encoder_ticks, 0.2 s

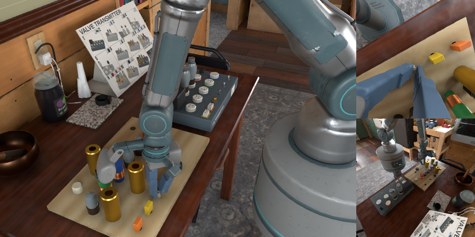R joints -40 39 127 5 10 67, 355 279 39, 3 4 -100, 53 85 5, 8. Torso joints 184. Camera -32 693 696, 48 -64 -59, -80 -60 0
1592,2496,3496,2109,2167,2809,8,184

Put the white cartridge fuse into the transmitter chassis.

1594,2473,3500,2102,2188,2814,0,184
